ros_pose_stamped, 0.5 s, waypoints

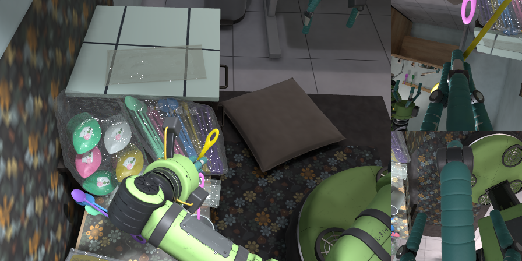R 409 59 396, 0 0 -100, 0 -100 0, 102. L 375 456 280, 27 -74 -62, 50 66 -57, 11. Camera 85 719 888, 46 -41 -79, -67 -74 0
right_pose: {position: {x: 0.4088, y: 0.0585, z: 0.3959}, orientation: {x: -1.000, y: -0.001, z: 0.000, w: 0.001}}
right_gripper: {position: 0.1019}
left_pose: {position: {x: 0.3751, y: 0.4559, z: 0.2799}, orientation: {x: 0.186, y: 0.881, z: -0.370, w: 0.229}}
left_gripper: {position: 0.0114}

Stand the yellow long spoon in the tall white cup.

right_pose: {position: {x: 0.4088, y: 0.0584, z: 0.3959}, orientation: {x: -1.000, y: -0.001, z: 0.000, w: 0.001}}
right_gripper: {position: 0.1020}
left_pose: {position: {x: 0.3509, y: 0.4634, z: 0.2881}, orientation: {x: -0.019, y: 0.852, z: -0.449, w: 0.268}}
left_gripper: {position: 0.0000}
